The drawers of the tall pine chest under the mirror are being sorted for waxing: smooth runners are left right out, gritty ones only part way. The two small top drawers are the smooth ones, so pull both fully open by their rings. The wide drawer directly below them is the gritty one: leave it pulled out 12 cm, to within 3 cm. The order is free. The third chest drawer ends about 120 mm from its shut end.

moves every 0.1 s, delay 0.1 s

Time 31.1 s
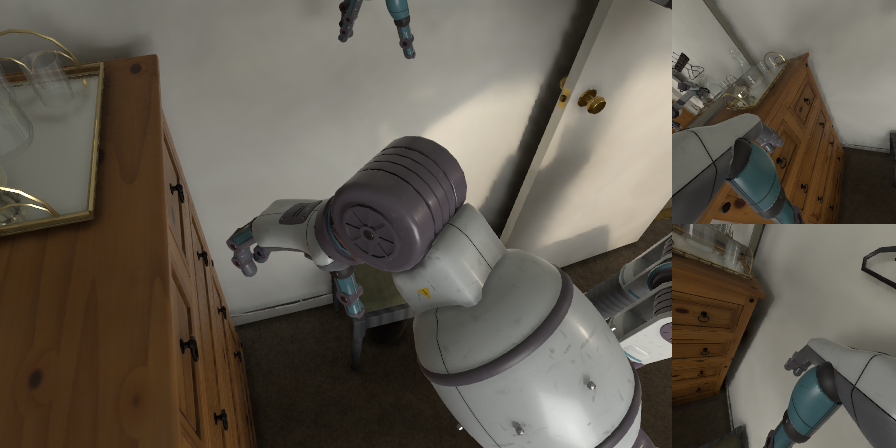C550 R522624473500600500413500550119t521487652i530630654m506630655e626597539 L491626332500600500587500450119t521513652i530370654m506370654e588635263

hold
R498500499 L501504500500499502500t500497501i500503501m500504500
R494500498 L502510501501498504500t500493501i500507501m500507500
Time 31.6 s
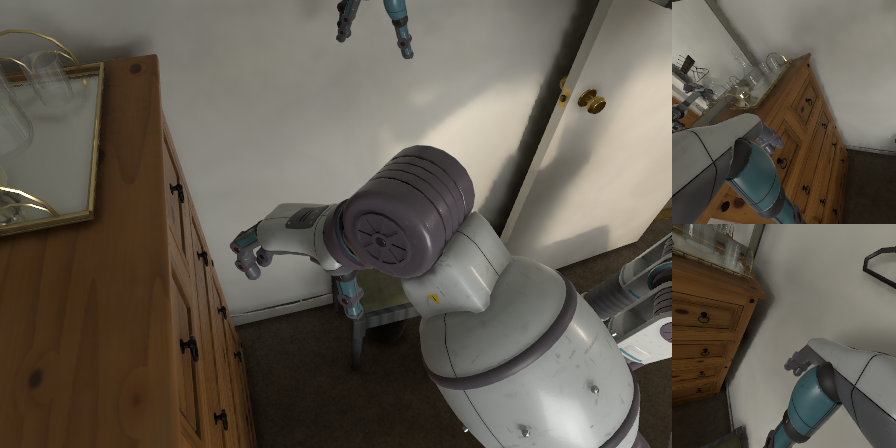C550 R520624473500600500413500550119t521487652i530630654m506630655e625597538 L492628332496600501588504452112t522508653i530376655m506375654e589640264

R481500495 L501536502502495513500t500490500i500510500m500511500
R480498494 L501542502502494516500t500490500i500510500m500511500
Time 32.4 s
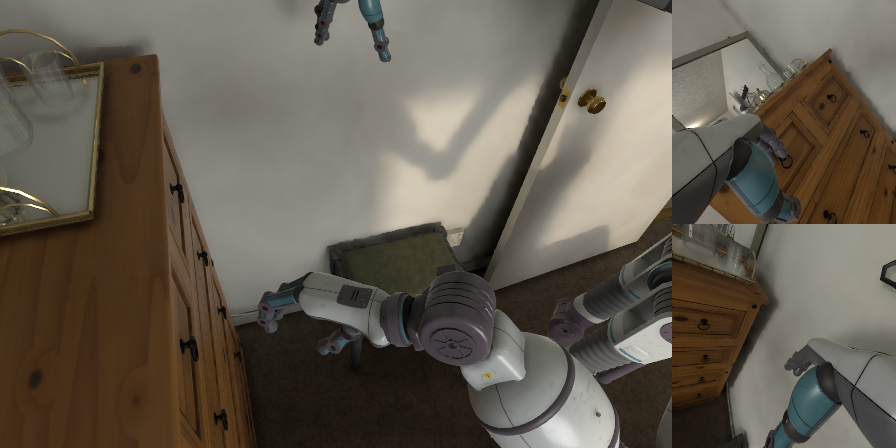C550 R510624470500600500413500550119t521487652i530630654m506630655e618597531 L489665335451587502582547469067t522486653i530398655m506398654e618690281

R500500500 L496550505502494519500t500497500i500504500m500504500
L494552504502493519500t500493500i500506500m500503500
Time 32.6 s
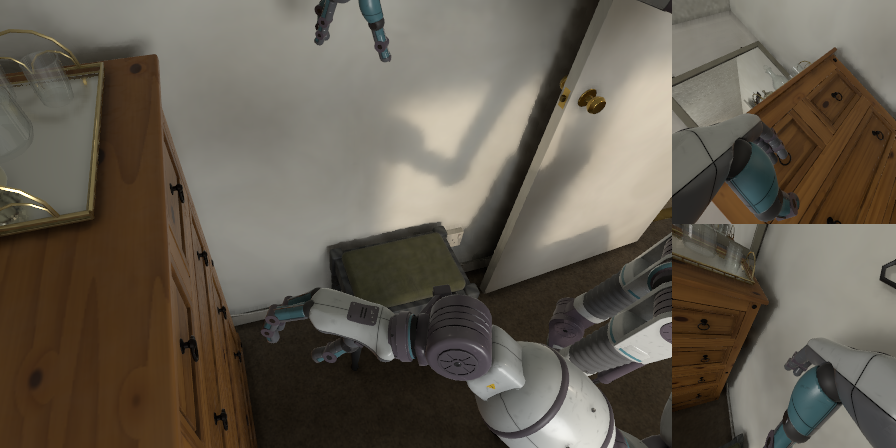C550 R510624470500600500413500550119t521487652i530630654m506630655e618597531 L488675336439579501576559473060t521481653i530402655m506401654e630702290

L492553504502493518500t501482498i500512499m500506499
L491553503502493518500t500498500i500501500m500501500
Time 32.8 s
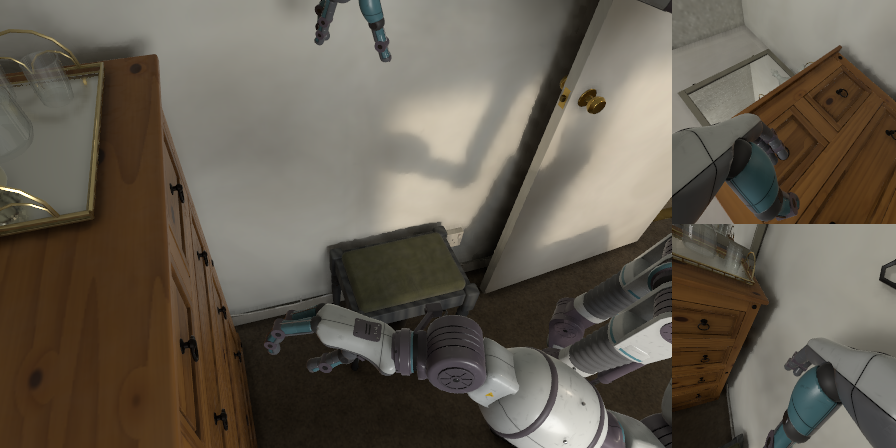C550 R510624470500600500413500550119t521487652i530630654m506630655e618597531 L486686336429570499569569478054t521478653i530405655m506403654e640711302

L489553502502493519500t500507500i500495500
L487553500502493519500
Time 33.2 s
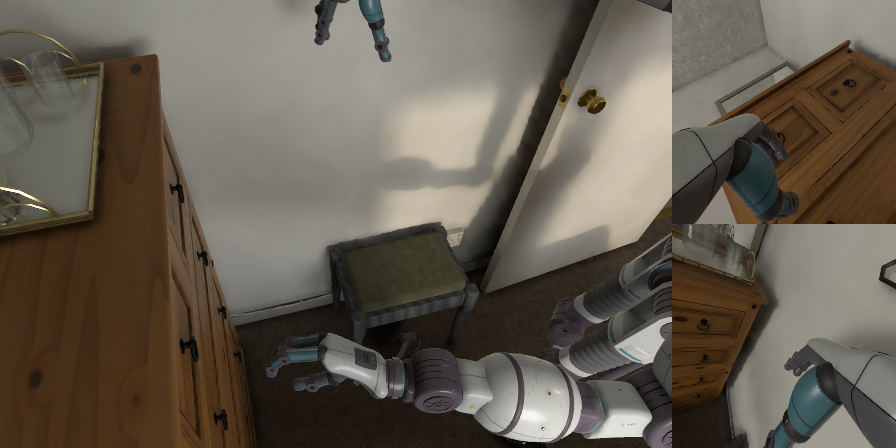C550 R510624470500600500413500550119t521487652i530630654m506630655e618597531 L481707336413549492550586487057t521480653i530403654m506403654e652723327

L483549502502493518500
L481547502502493518500
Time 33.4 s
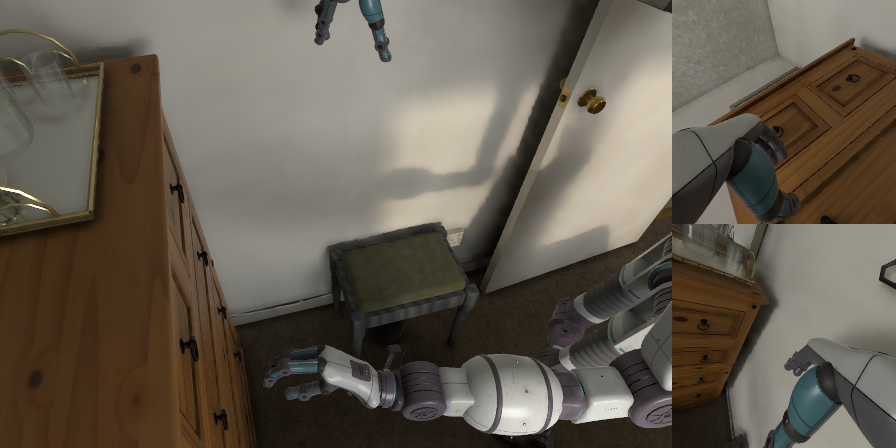C550 R510624470500600500413500550119t521487652i530630654m506630655e618597531 L477717336408537489538592490058t521481653i530403654m506403654e651725338

L478543501502493517500
L475539498502494516500
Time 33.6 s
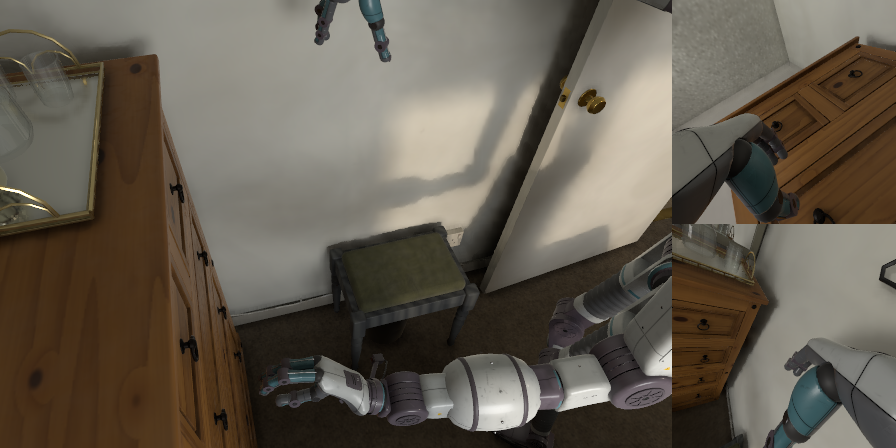C550 R510624470500600500413500550119t521487652i530630654m506630655e618597531 L473726336404524485525597493058t521481653i530403654m506402654e645726346

L472533496502494515500
L470526495502494514500
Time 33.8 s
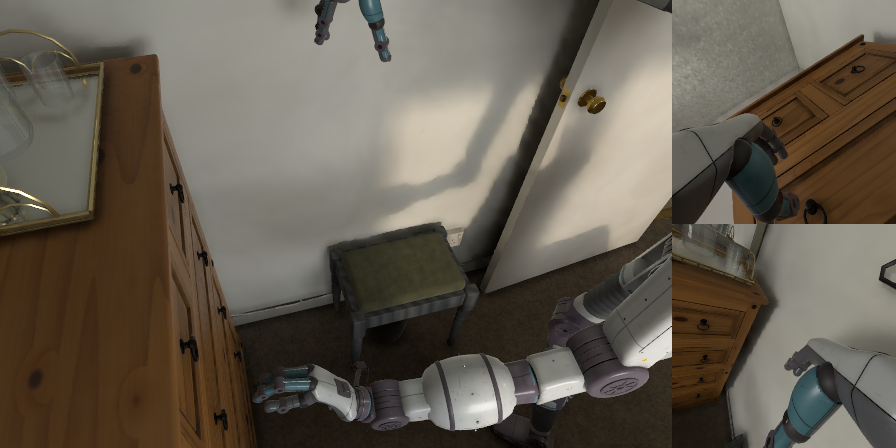C550 R510624470500600500413500550119t521487652i530630654m506630655e618597531 L467734335403512481513599495058t521481653i530403654m506402654e635725351

L471517495502495512500
L475508495502496509500
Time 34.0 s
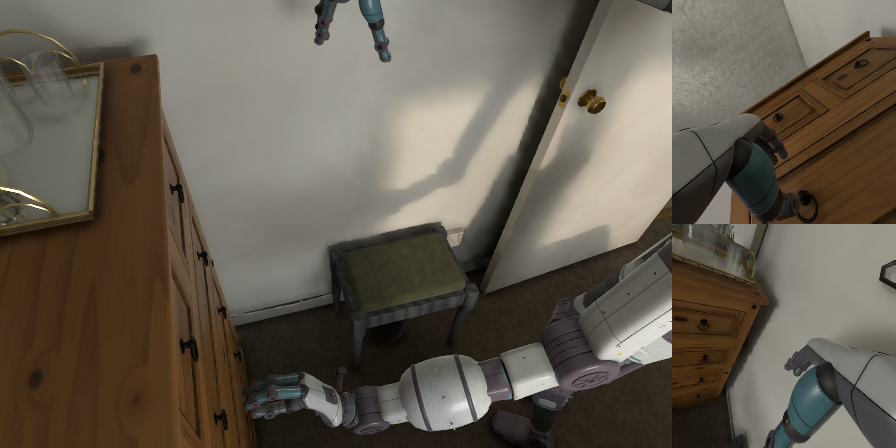C550 R510624470500600500413500550119t521487652i530630654m506630655e618597531 L461739334403501477502600497058t521481653i530403654m506402654e621722354

L481502496501497505500
L490500497501498502500
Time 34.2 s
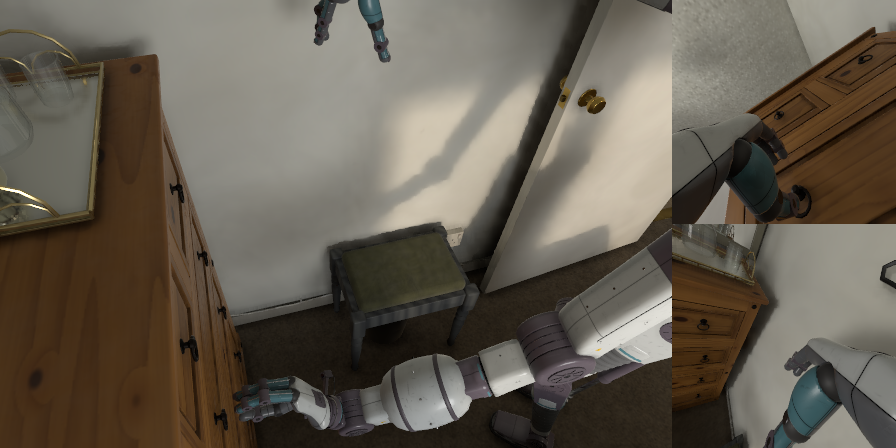C550 R510624470500600500413500550119t521487652i530630654m506630655e618597531 L456740333403495475495600498058t521481653i530403654m506402654e608718354

hold
hold
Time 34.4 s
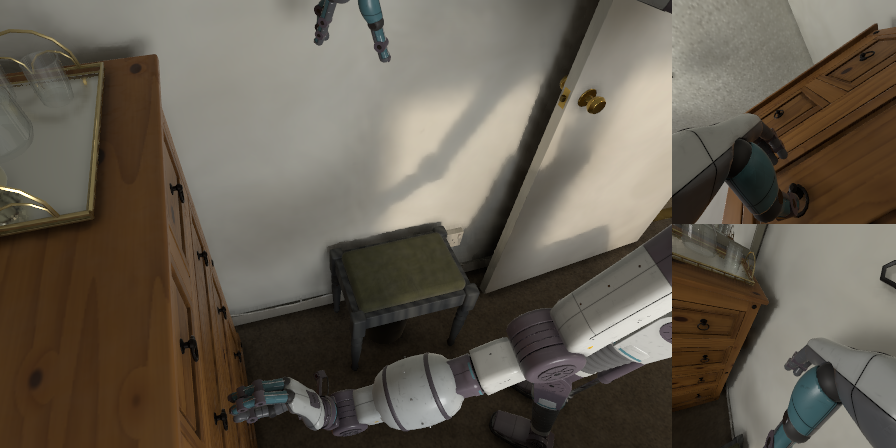C550 R510624470500600500413500550119t521487652i530630654m506630655e618597531 L455740333404494474494600499058t521481653i530403654m506402654e602715354

hold
hold
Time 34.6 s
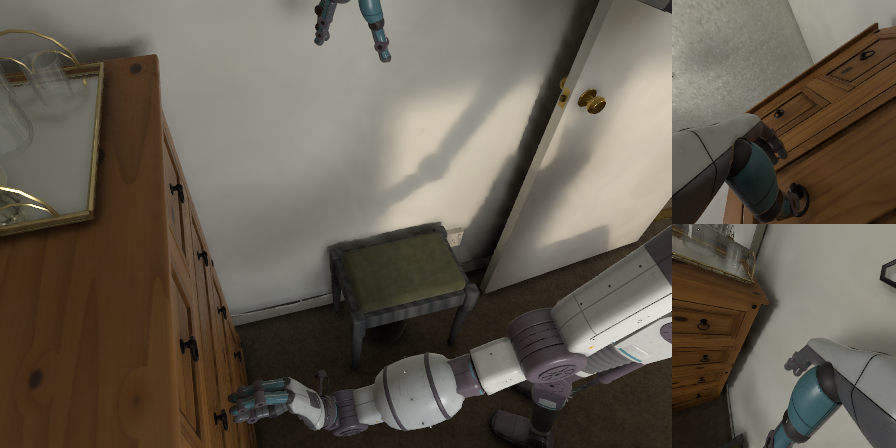C550 R510624470500600500413500550119t521487652i530630654m506630655e618597531 L455740333404495474495600499058t521481653i530403654m506402654e603715354

R500501500
R499510500500500499500e492529499 L502508497499500499500e503506495
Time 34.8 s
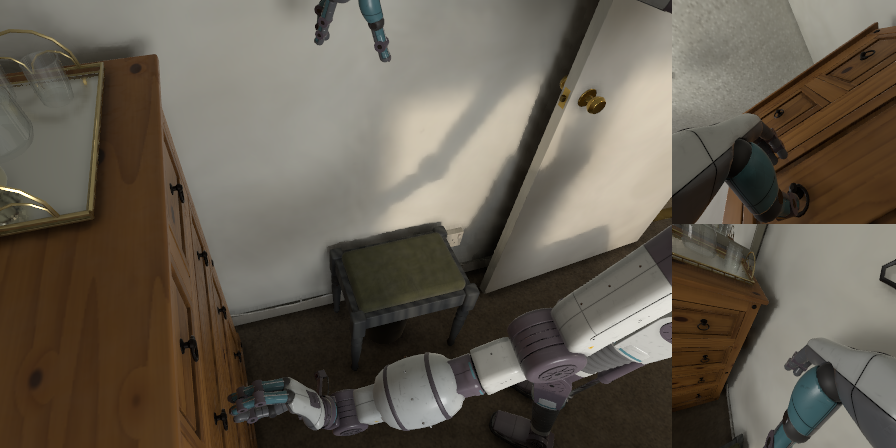C550 R510624470500600500413500550119t521487652i530630654m506630655e618597531 L455740333404495473495600499058t521481653i530403654m506402654e603715354

R498522500499500498500e480568495 L504519496499500498500e505516493
R498531500e473590492 L504527497e507526495
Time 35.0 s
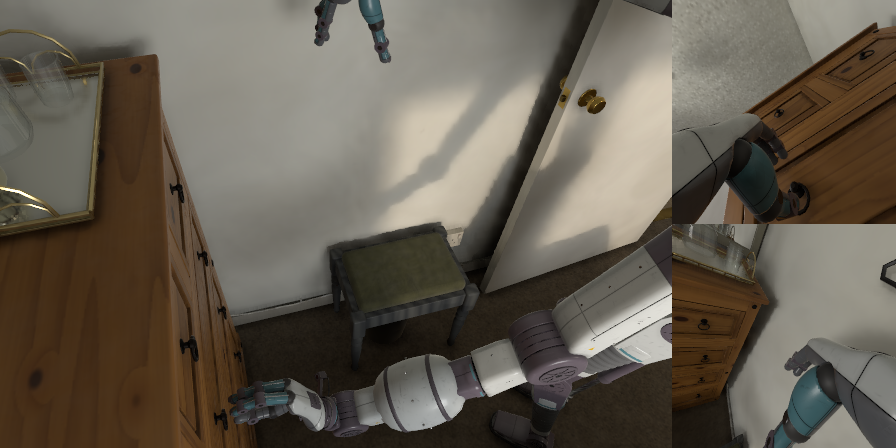C550 R510626470501600500413501550119t521486652i530630654m506630655e617601531 L456742332404495473496600498058t521481653i530403654m506402654e603716353

R498518501e474581486 L497516502e504526499
R501498499502500502500e478559479 L492498505501500503500e499516501
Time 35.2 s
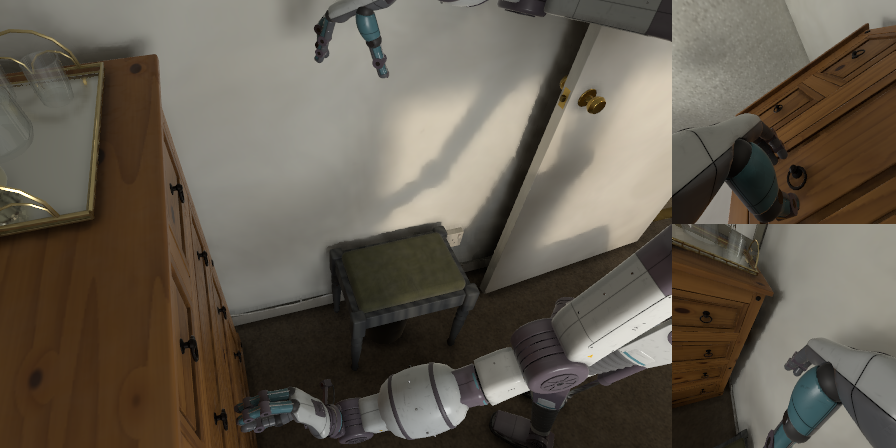C550 R509634470502600498413503550119t521486652i530630654m506630655e612622529 L457749331404497474498600498058t521481653i530403654m506402654e605721352

R505488498e486535478 L496491503
R505490498502500501500 L500494500
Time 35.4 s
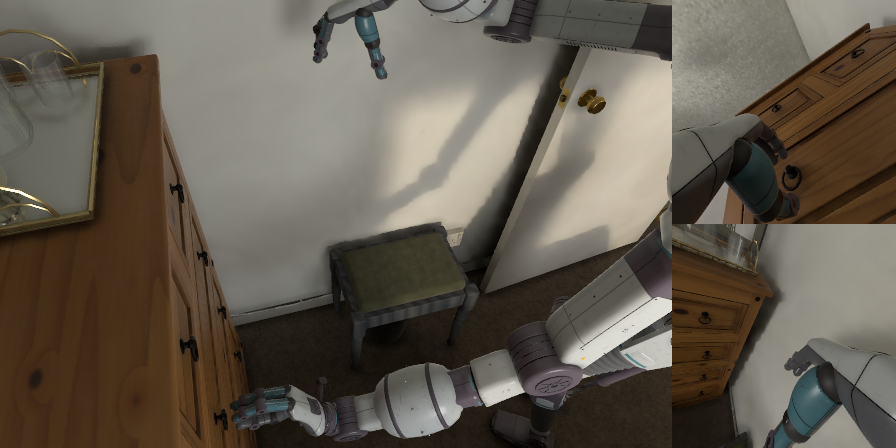C550 R509633470500600499413501550119t521486652i530630654m506630655e607635525 L455748332404495473495600499058t521481653i530403654m506402654e605726352

hold
hold
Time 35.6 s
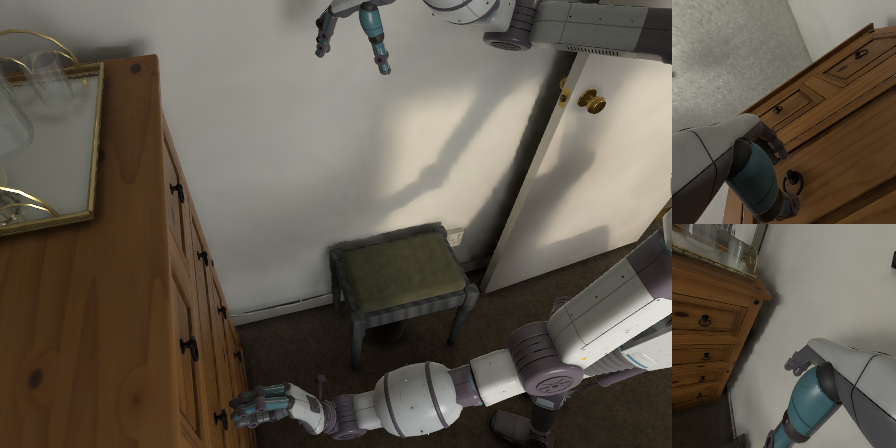C550 R510630470499600500413500550119t521486652i530630654m506630655e605639522 L455746332404495473495600499058t521481653i530403654m506402654e605725352

L500503501
L498500500
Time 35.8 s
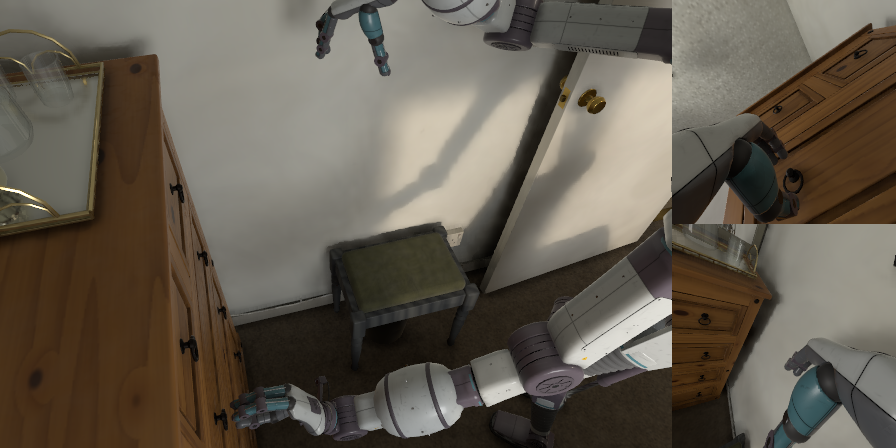C550 R510632470500600500413500550119t521486652i530630654m506630655e605639522 L455747332404495473495600499058t521481653i530403654m506402654e605725352

L495500498
L491500496
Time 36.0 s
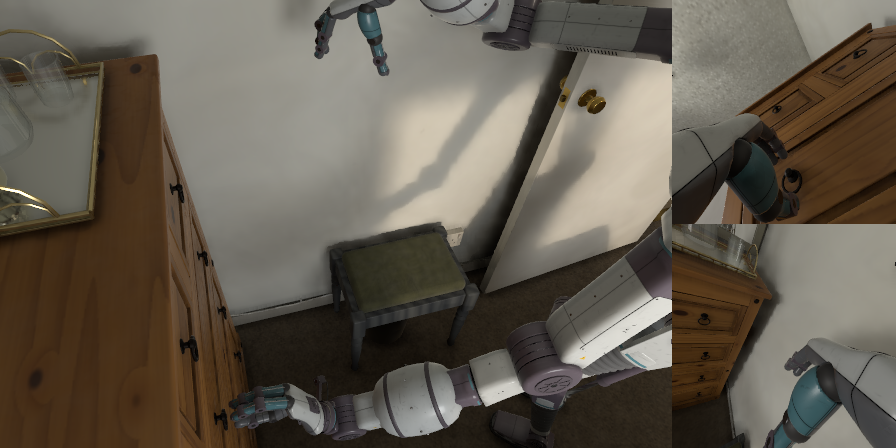C550 R510631470500600500413500550119t521486652i530630654m506630655e605638522 L454747332404495473495600499058t521481653i530403654m506402654e604725352

L488499496
L487500496
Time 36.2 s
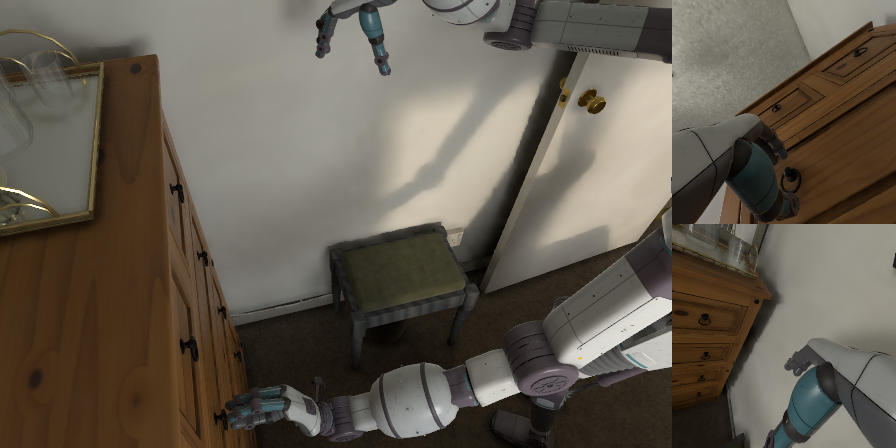C550 R510631470500600500413500550119t521486652i530630654m506630655e605638522 L452746331404495473495600499058t521481653i530403654m506402654e601724352

L488499497
L491496498
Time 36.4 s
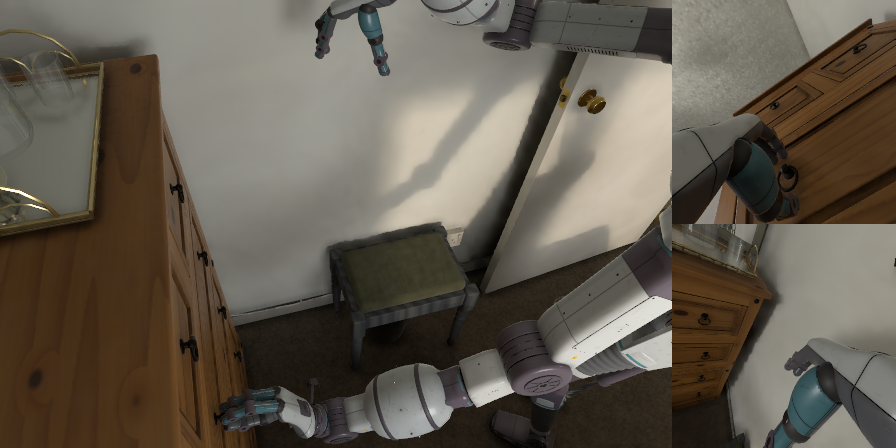C550 R510631470500600500413500550119t521486652i530630654m506630655e605638522 L449746331404495474495600498058t521481653i530403654m506402654e598722351

L494493498
L495490498
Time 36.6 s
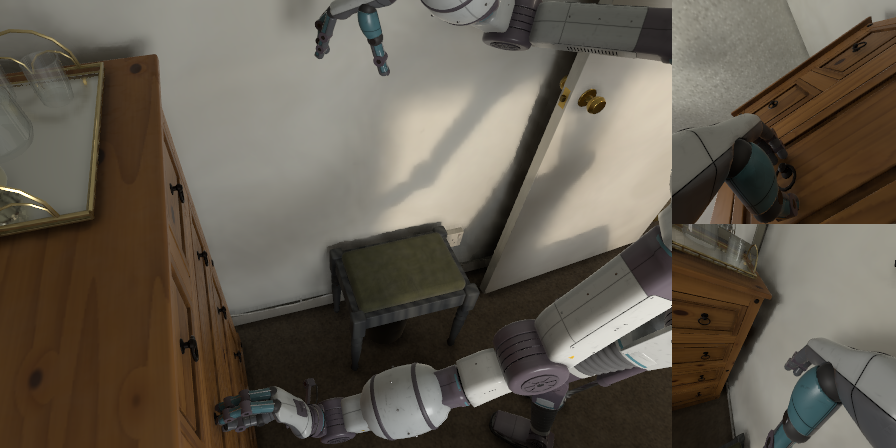C550 R510631470500600500413500550119t521486652i530630654m506630655e605638522 L448746330404495474496600499060t521483653i530403654m506402654e596722351

L496490498t500497501
L497491498
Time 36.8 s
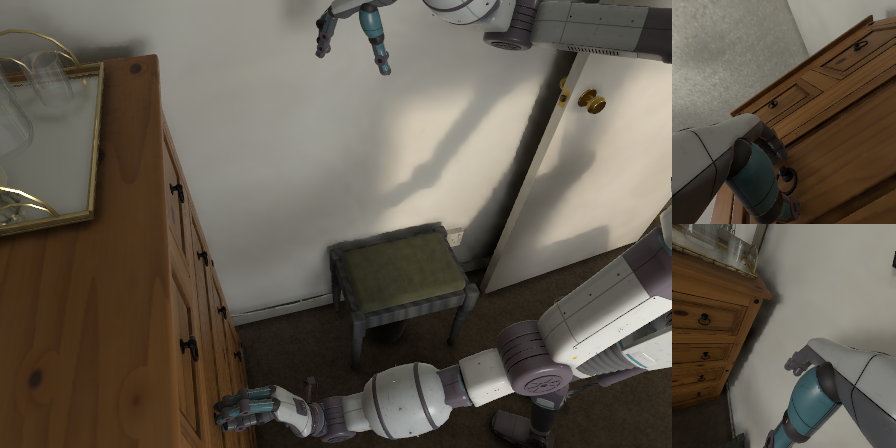C550 R510631470500600500413500550119t521486652i530630654m506630655e605638522 L448744330404496474497600499065t521488653i530403654m506402654e598722351

L498493498t501491500
L500495499t501489500
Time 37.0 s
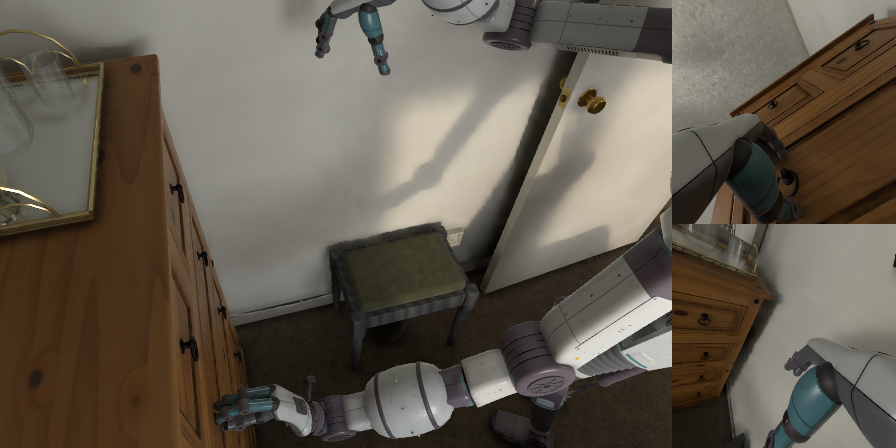C550 R510631470500600500413500550119t521486652i530630654m506630655e605638522 L448743330404497474497600499065t521488654i530403654m506402654e600723351

L504496500t501489500
L507497502t500489500
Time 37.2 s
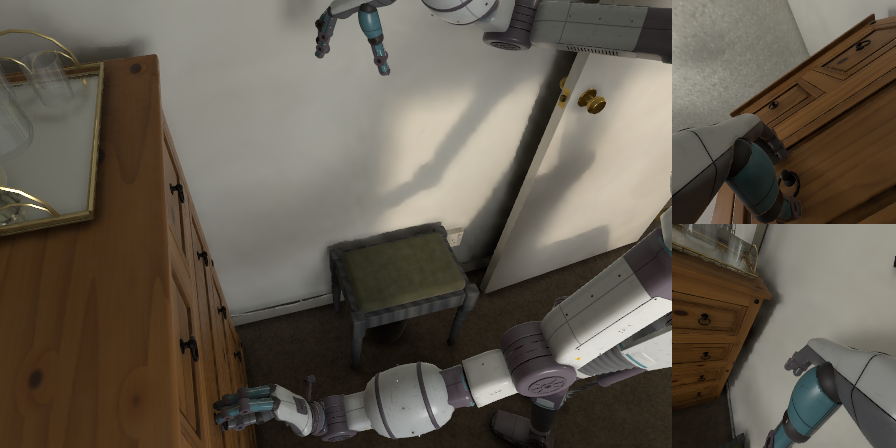C550 R510631470500600500413500550119t521486652i530630654m506630655e605638522 L448743330404496474497600499064t522487653i530403654m506402654e600723351

L509497502t500488499
L508498502t500487499
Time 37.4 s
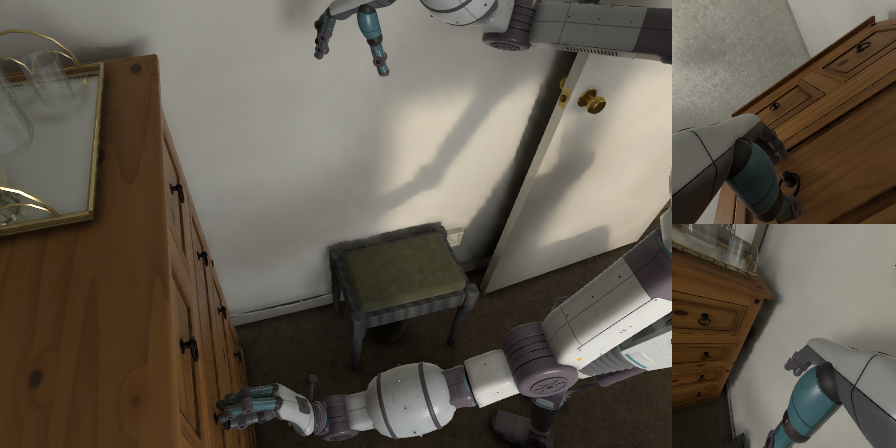C550 R509632470500600500413500550119t521486652i530630654m506630655e605638522 L450743331404496473496600499063t521486654i530403654m506402654e602724351

L506499502
L505504502t499500500
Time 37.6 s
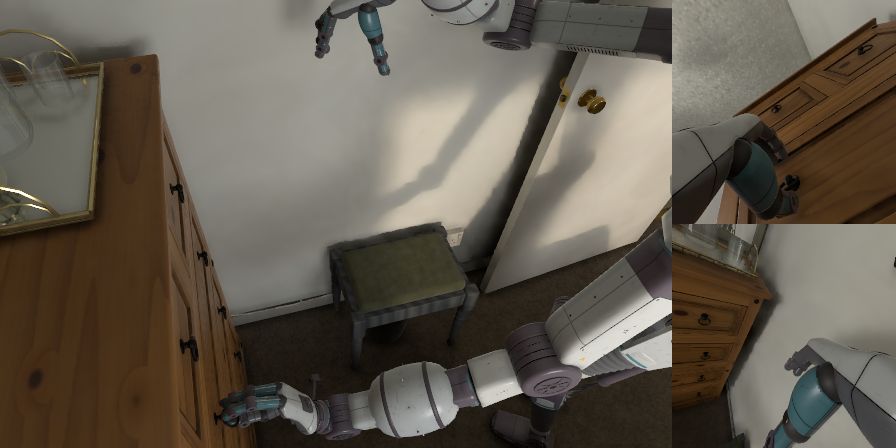C550 R510631470500600500413500550119t521486652i530630654m506630655e605638522 L451741331404495473495600499053t522476653i530403654m506402654e603725352

L503506501t500506500
hold
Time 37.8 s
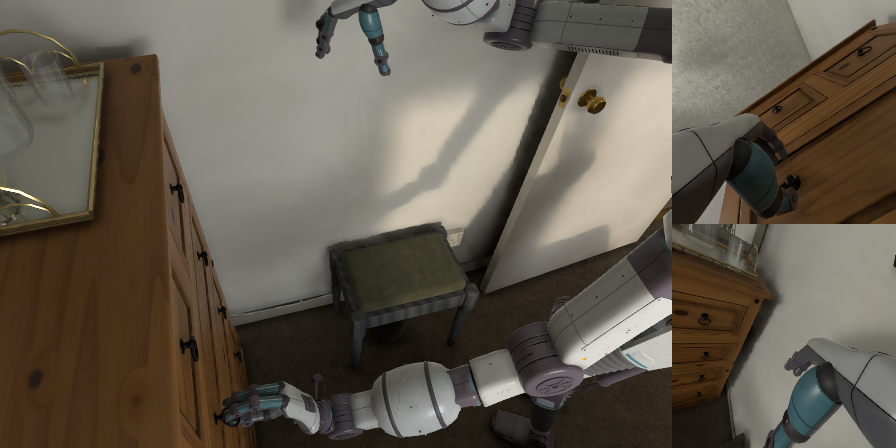C550 R510631470500600500413500550119t521486652i530630654m506630655e605638522 L452742331404495473495600499053t521476653i530403654m506402654e604725352

L500501501t500504500
hold
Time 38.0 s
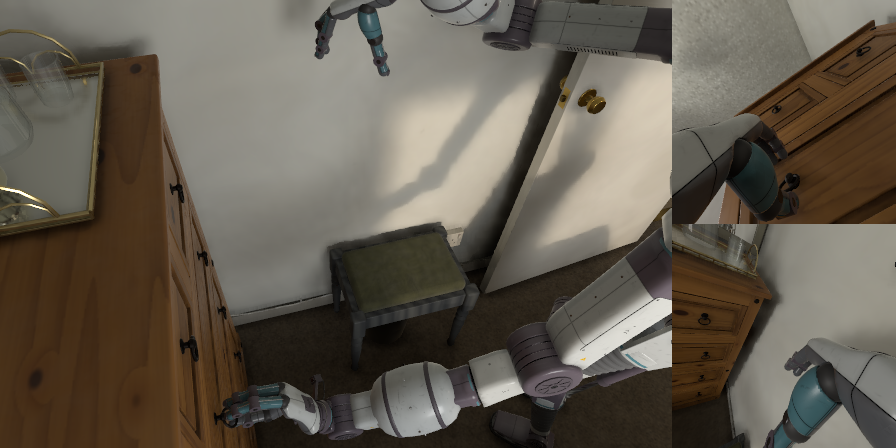C550 R510632470500600500413500550119t521486652i530630654m506630655e605638522 L452743331404495473495600499057t521480653i530403654m506402654e604725352

hold
hold
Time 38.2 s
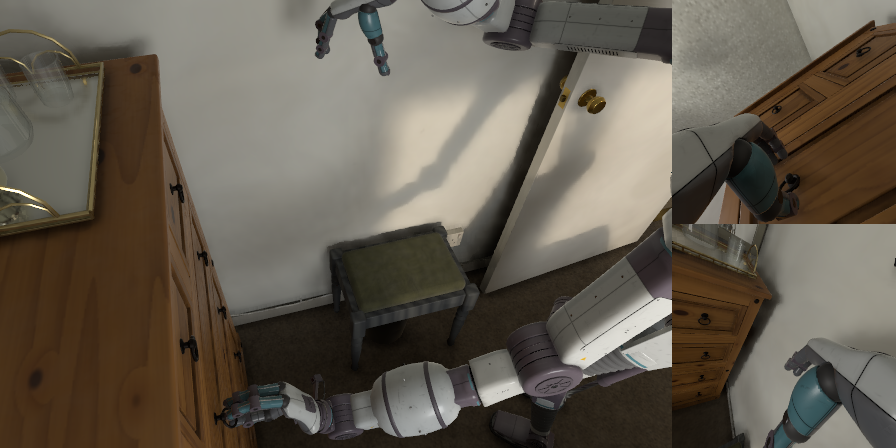C550 R510631470500600500413500550119t521486652i530630654m506630655e605638522 L452743332404495473495600498058t521481653i530403654m506402654e604725352

hold
Lt500497500i500503500m500502500
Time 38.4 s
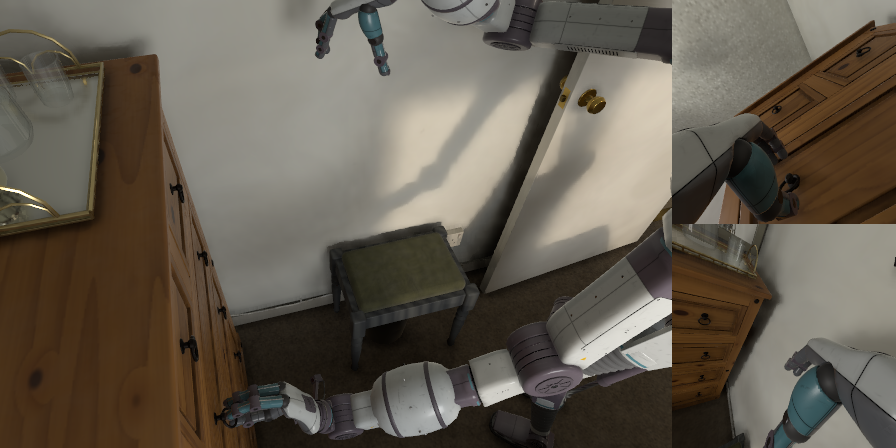C550 R510631470500600500413500550119t521486652i530630654m506630655e605638522 L452743332404495473495600499058t521481653i530403654m506402654e604725352

Lt500495500i500505500m500505500
hold
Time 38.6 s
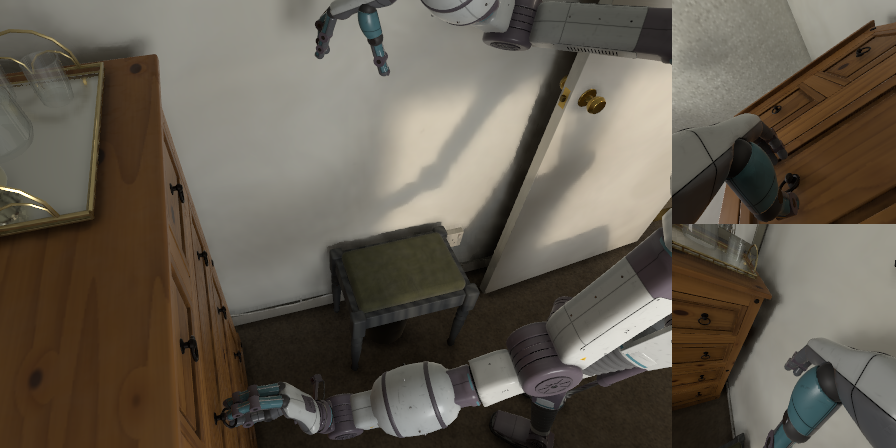C550 R510631470500600500413500550119t521486652i530630654m506630655e605639522 L452743332404495473495600499056t521480653i530404654m506403654e604725352

Lt500496500i500505500m500505500
Lt500497500i500505500m500504500
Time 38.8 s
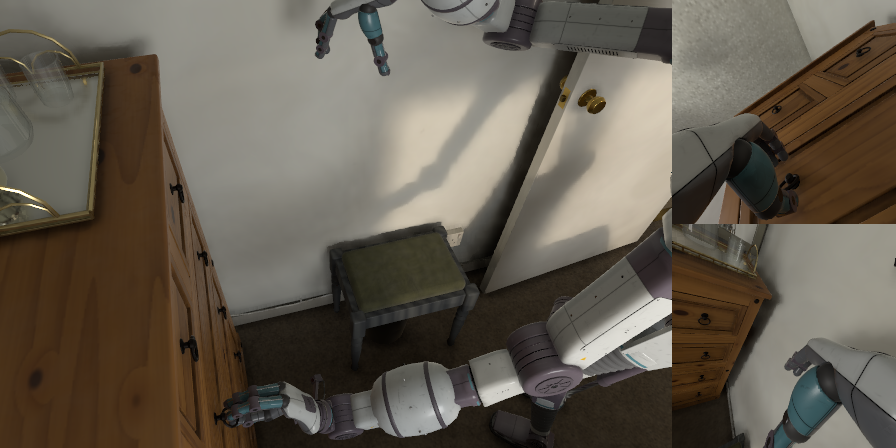C550 R510631470500600500413500550119t521486652i530630654m506630655e605638522 L452743332404495473495600499049t521477653i530407654m506407654e604725352

Lt500497500i500505500m500504500
Lt500497500i500505500m500504500
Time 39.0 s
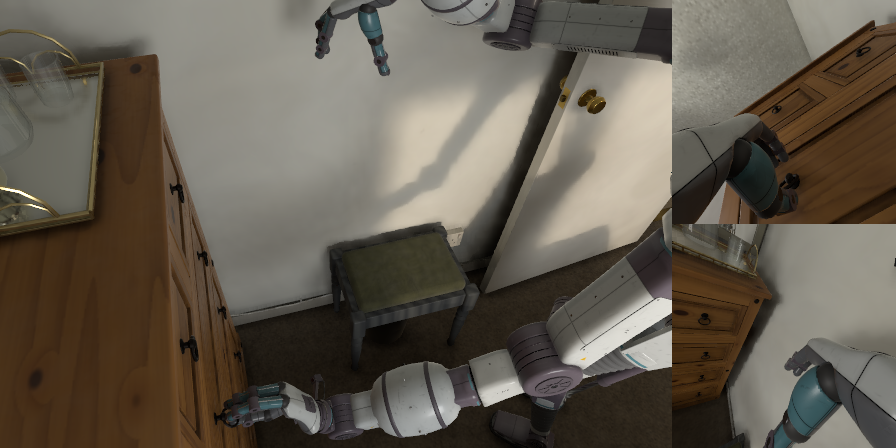C550 R510631470500600500413500550119t521486652i530630654m506630655e605638522 L452743332404495473495600499045t521475653i530411654m506410654e604725352

Lt500496500i500505500m500504500
Lt500496500i500505500m500504500
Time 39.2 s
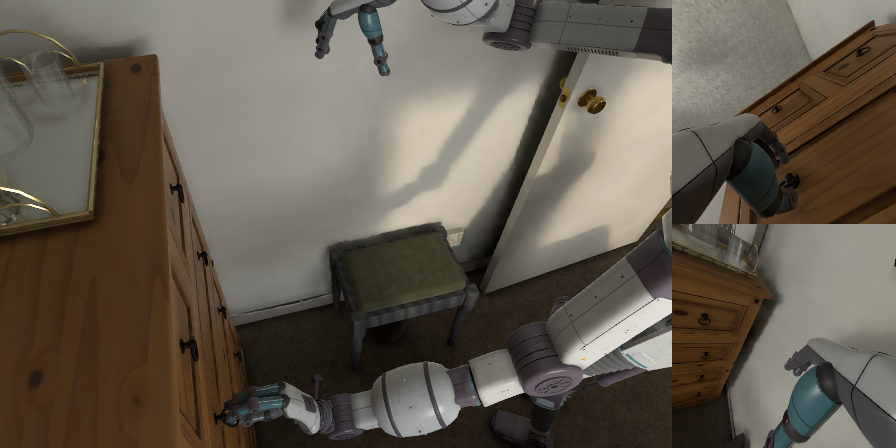C550 R510631470500600500413500550119t521486652i530630654m506630655e605638522 L452743332404495473495600499040t522473653i530414654m506412654e604725352

Lt500496500i500505500m500504500
Lt500496500i500505500m500504500
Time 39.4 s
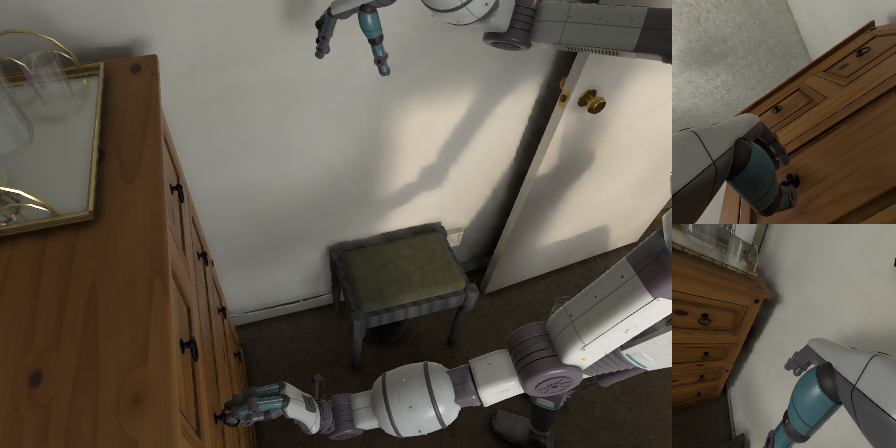C550 R510631470500600500413500550119t521486652i530630654m506630655e605638522 L452743332404495473495600499035t522471653i530417654m506414654e604725352

Lt500496500i500505500m500504500
Lt500496500i500505500m500504500
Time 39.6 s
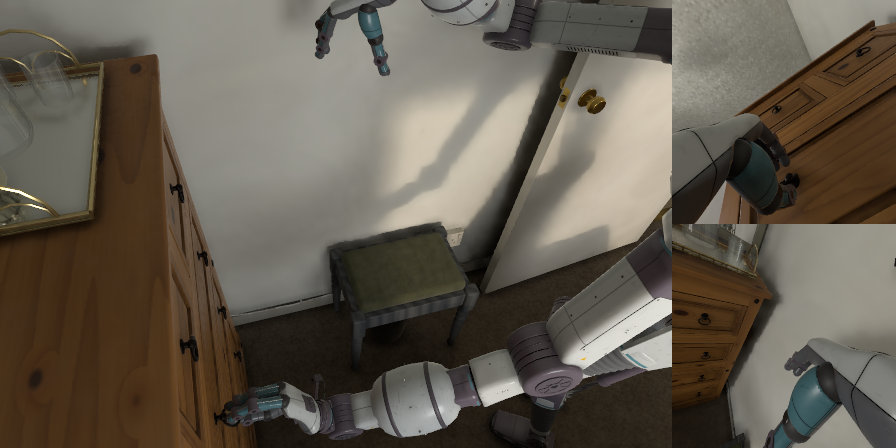C550 R510631470500600500413500550119t521486652i530630654m506630655e605638522 L452743332404495473495600499030t522469653i530420655m506417654e604725352

Lt500496500i500505500m500504500
Lt500496500i500505500m500504500
